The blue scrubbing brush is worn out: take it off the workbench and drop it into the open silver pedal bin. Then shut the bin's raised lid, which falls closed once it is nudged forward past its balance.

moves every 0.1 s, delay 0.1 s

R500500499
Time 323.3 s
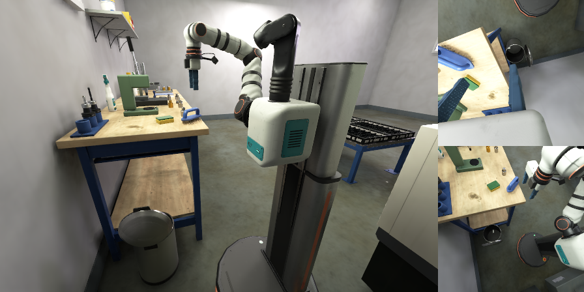C522 R473518464500600500528500404096e536485474

R500497499
R500489499e499491500
R500482498e499483501
R500479498e499480502
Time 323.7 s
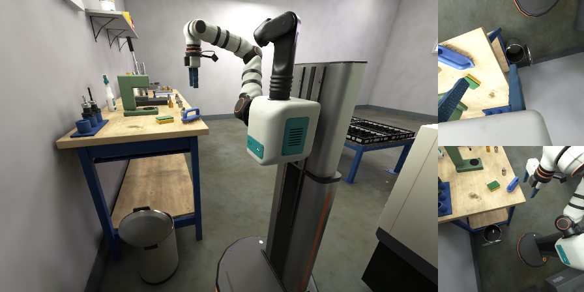C522 R473514464500600500528500404096e536481474

R500481498e499482503
R500487499e499488504
hold
R499500499
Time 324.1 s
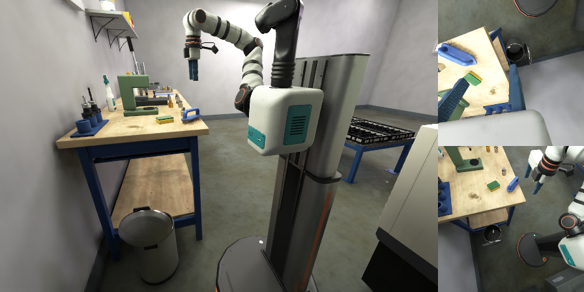C522 R473508464500600500528500404096e536475474

hold
hold
hold
R492507510501495497464
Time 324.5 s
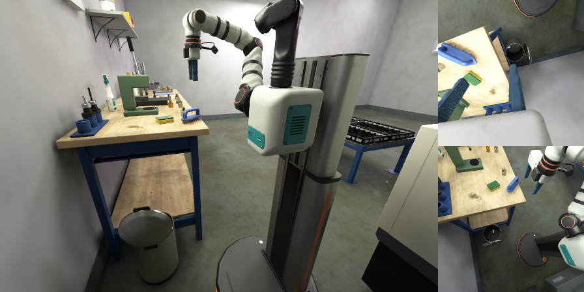C522 R473508464500600500528500404096e536475474

R483515521501489493500
R476520529501487491500
R474522531501486491500
R476523531501485491500
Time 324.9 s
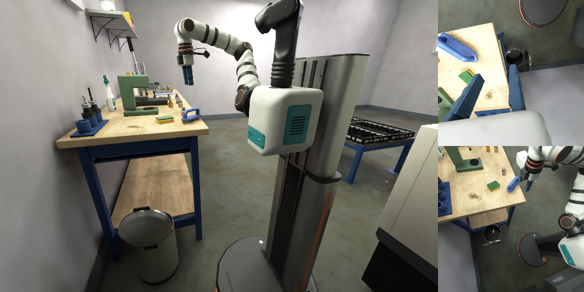C522 R465515475510599501543496410060e526479479

R479523533502485492500
R483523536502485492500
R487523538502485491500
R490523539502485490500
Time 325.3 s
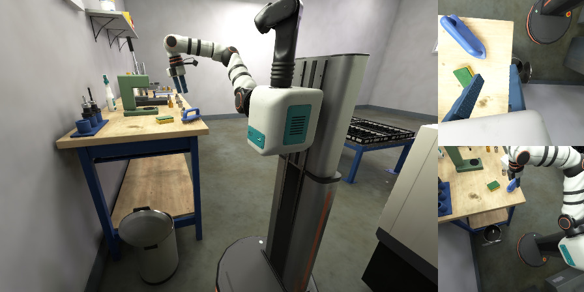C522 R456525490524597505561489422060e512484481

R493523540501485490500
R496523542501485490500
R499521542501485489500
R502518536501487490500
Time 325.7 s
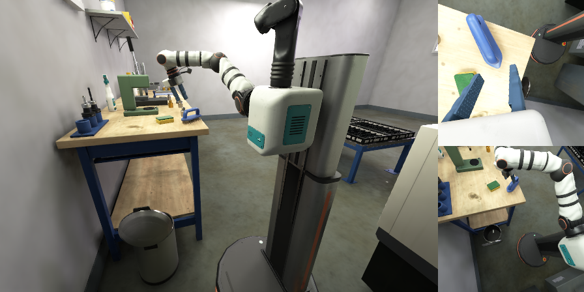C522 R454536509537592512575478437060e500489479

R504514528501489492500
R503508516
R502502505
R501499500501499500500
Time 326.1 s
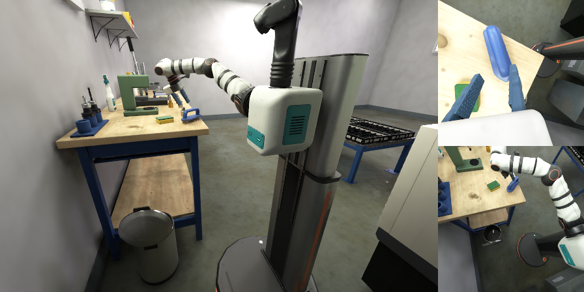C522 R454541519544588516579470447060e491495477

R501499499
hold
R502502499501500500495
R505513501501501500500
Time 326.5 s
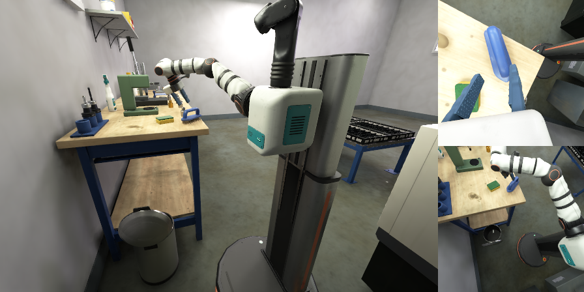C522 R454541519545588517579470447060e491495477

R508524504500503501500
R509527506500503501505
R510524506
R508518503
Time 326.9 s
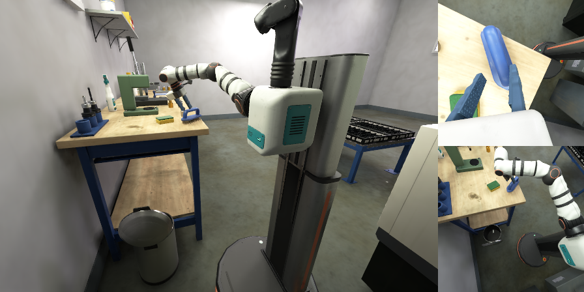C522 R458552522544588516578471444055e497501485

R506513502500500500460
R502508501500500500460
R499504501500500500460
R499502501
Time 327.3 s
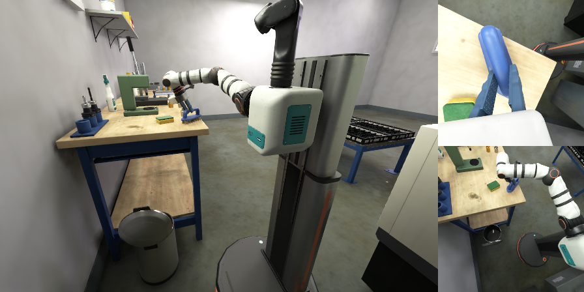C522 R459556523544588516578471444026e498504487

hold
hold
R500493494501500499500
R499485487501500498500
